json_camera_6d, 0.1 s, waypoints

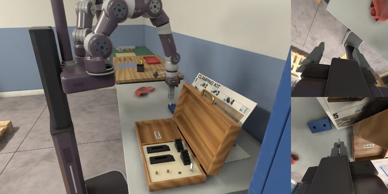R 145 -3 1067, 1 91 41, 18 40 -90, 8. L -293 -281 1433, 2 91 41, 59 32 -74, 94. Base. Camera 572, -1 -91 -40
{"right": {"position": [0.145, -0.003, 1.067], "rotation": [0.984, -0.085, 0.157, 0.178, 0.399, -0.899], "gripper": 0.008}, "left": {"position": [-0.293, -0.281, 1.433], "rotation": [0.807, -0.254, 0.534, 0.591, 0.322, -0.739], "gripper": 0.094}, "base": [0.000, 0.000, 0.000]}

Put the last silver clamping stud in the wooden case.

{"right": {"position": [0.131, 0.044, 0.959], "rotation": [0.983, -0.092, 0.159, 0.183, 0.392, -0.902], "gripper": 0.000}, "left": {"position": [-0.293, -0.281, 1.433], "rotation": [0.807, -0.254, 0.534, 0.591, 0.323, -0.739], "gripper": 0.094}, "base": [0.000, -0.001, 0.000]}
